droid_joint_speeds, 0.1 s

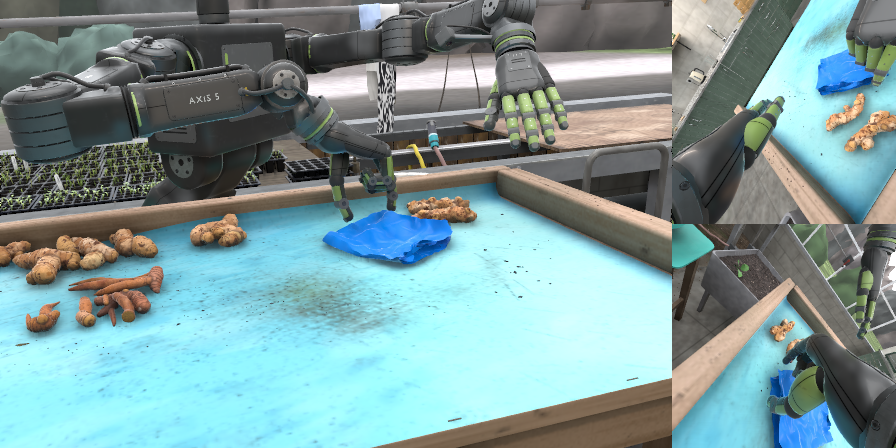R joints 71 68 -71 120 75 -53 2, 463 -211 931, 17 -3 -99, 65 76 9, 36, tips 15 12 124, 15 81 126, 6 44 74, -10 41 66, -21 39 60. L joints 94 -3 -80 34 100 -65 -37, 643 -73 1009, 10 4 -99, -35 94 0, 29, tips 55 -104 75, 27 -143 97, 4 -153 102, -18 -145 98, -40 -123 85. Torso joints 376. Camera 843 -971 1181, -48 82 -31, 87 49 -5

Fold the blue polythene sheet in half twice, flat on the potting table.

[0.00, 0.19, 0.10, 0.07, 0.26, 0.13, -0.16, 0.62, 0.000, 0.000, 0.000, 0.000, 0.000, 0.000, 0.000, 0.000, 0.000, 0.000, 0.000, 0.000, 0.000, 0.000, 0.000, 0.00, 0.00, 0.00, 0.01, 0.00, 0.00, 0.01, 0.69, 0.000, 0.000, 0.000, 0.000, 0.000, 0.000, 0.000, 0.000, 0.000, 0.000, 0.000, 0.000, 0.000, 0.000, 0.000, 0.000]
